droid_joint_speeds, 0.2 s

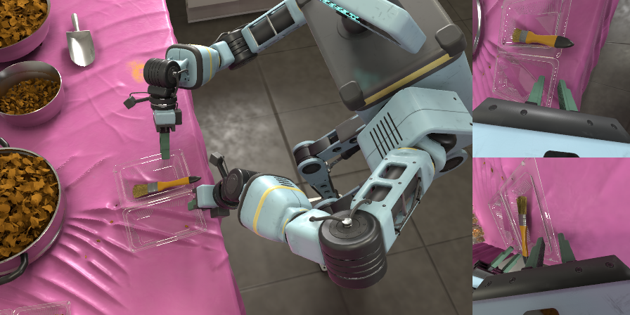R joints 79 10 -35 88 -124 88 44, 595 -15 783, 16 57 -81, 4 -82 -57, 27. L joints -35 137 46 121 -129 35 7, 539 160 782, 48 -32 -81, -87 -4 -50, 27. Torso joints 304. Camera 576 702 1826, -13 -53 -84, -97 23 0

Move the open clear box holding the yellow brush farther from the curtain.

[0.05, -0.04, -0.02, -0.14, 0.04, -0.03, -0.13, 1.00, -0.05, -0.01, 0.04, 0.02, -0.09, 0.09, 0.13, 1.00, 0.000]
